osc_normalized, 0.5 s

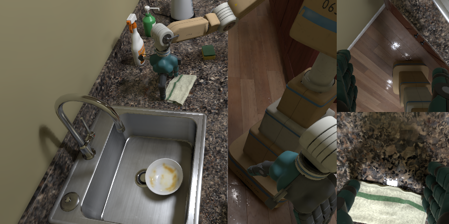R 565 -446 901, 2 -4 -100, -69 -72 2, 136, tips 0 -83 181, 43 79 184, 14 79 184, -14 79 184, -43 79 184. L 652 242 1037, 0 0 -100, 0 -100 0, 156, tips 0 97 180, 43 -93 183, 14 -93 183, -14 -93 183, -43 -93 183. Camera 974 258 1650, -32 -56 -77, -81 58 -8

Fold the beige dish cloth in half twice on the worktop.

[-0.001, 0.002, -0.020, 0.000, 0.000, 0.000, -0.74, 0.000, -0.002, -0.006, 0.000, 0.000, 0.000, 0.000, 0.000, 0.000, 0.000, 0.000, 0.000, 0.000, 0.000, 0.000, 0.000, 0.000, 0.000, 0.000, 0.000, 0.000, -1.00, 0.000, 0.000, 0.000, 0.000, 0.000, 0.000, 0.000, 0.000, 0.000, 0.000, 0.000, 0.000, 0.000, 0.000, 0.000]
